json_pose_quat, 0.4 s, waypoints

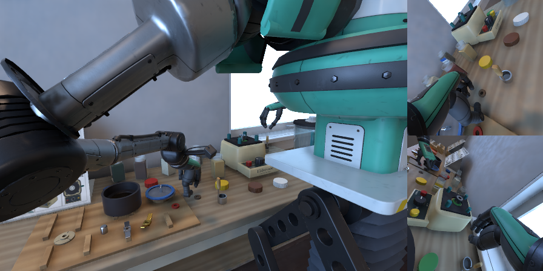R 539 -271 150, 12 24 -96, 42 87 26, 10, tips 15 35 124, 21 59 125, 4 60 125, -12 60 122, -27 62 109. L 331 194 20, 0 0 -100, -76 65 0, 20, tips 17 -23 107, 17 -71 107, 7 -44 74, -10 -41 66, -21 -39 60. Base. Camera -214 372 343, 90 -36 -24, -38 -92 -3
{"right": {"position": [0.539, -0.271, 0.150], "rotation": [0.031, 0.223, 0.966, 0.130], "gripper": 0.010, "thumb": [0.015, 0.035, 0.124], "index": [0.021, 0.059, 0.125], "middle": [0.004, 0.060, 0.125], "ring": [-0.012, 0.060, 0.122], "little": [-0.027, 0.062, 0.109]}, "left": {"position": [0.331, 0.194, 0.020], "rotation": [0.002, -0.419, 0.908, 0.001], "gripper": 0.020, "thumb": [0.017, -0.023, 0.107], "index": [0.017, -0.071, 0.107], "middle": [0.007, -0.044, 0.074], "ring": [-0.010, -0.041, 0.066], "little": [-0.021, -0.039, 0.060]}, "base": [0.000, 0.000, 0.000]}

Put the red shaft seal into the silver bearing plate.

{"right": {"middle": [0.004, 0.059, 0.125], "little": [-0.027, 0.061, 0.109]}, "left": {"position": [0.321, 0.221, 0.025], "rotation": [-0.003, -0.190, 0.982, 0.003], "thumb": [0.017, -0.022, 0.107], "ring": [-0.010, -0.041, 0.065]}}
